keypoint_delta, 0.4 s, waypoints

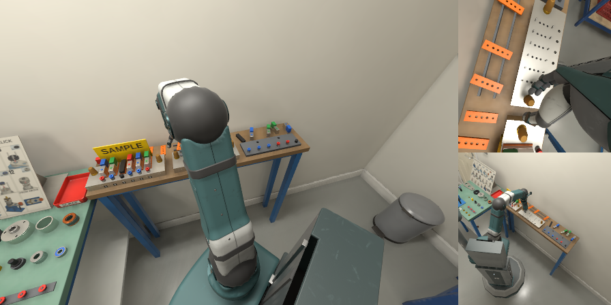R -234 520 562, -59 80 13, 78 60 -17, 42, tips 11 20 124, 25 72 124, 9 82 125. Base. Head -53 44. Camera 600, 0 69 72, 100 0 0

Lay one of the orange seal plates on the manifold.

R500491500504503499496497501t503501501i498501501m497491500 B500500500
